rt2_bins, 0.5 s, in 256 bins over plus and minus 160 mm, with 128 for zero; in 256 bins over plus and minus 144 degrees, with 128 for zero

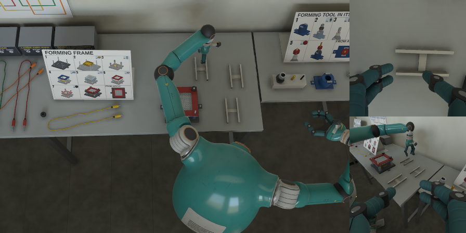R 399 -217 322, 23 86 -45, 97 -24 4, 40, tips 0 -29 146, 12 28 146, -12 28 146. L 578 381 80, -1 0 -100, -87 -48 0, 50, tips 0 34 145, 12 -33 146, -12 -33 146. Base. Camera -351 137 1784, 31 12 -94, 47 -88 4

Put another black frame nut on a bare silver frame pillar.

0 128 128 128 128 128 128 173 128 128 128 128 128 128 128 128 128 128 128 128 128 128 128 154 128 128 128 128 128 128 128 128 128 132 142 128
